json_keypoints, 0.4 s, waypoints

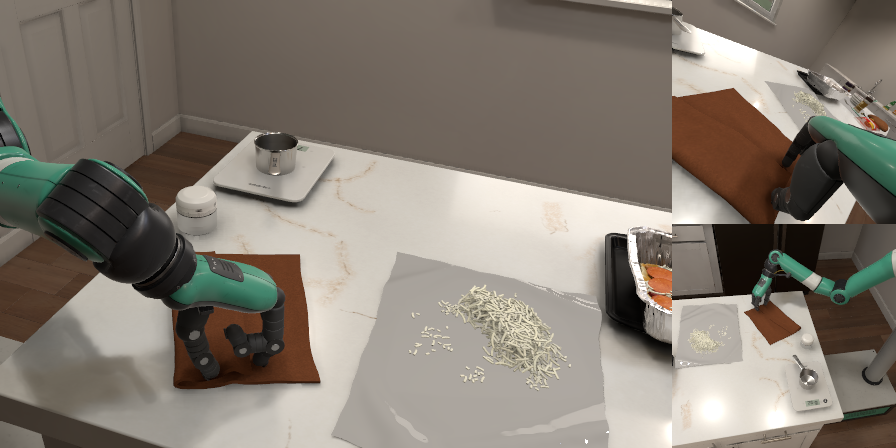R 679 -209 24, 0 1 -100, 79 62 0, 22, tips 21 29 153, 22 88 155, 9 54 92. Camera 904 -684 544, -21 82 -53, 96 29 7
{"arm": {"points": [679.8, -210.1, 144.0, 662.8, -222.4, 24.0, 695.8, -196.5, 24.1], "thumb": [21.2, 28.8, 152.7], "index": [22.1, 88.4, 154.6], "middle": [8.8, 54.1, 92.5]}}

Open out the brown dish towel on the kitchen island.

{"arm": {"points": [683.1, -206.6, 143.2, 663.7, -220.9, 23.2, 701.7, -191.0, 23.2], "thumb": [21.2, 23.0, 153.0], "index": [21.6, 89.8, 154.7], "middle": [8.7, 54.1, 92.2]}}
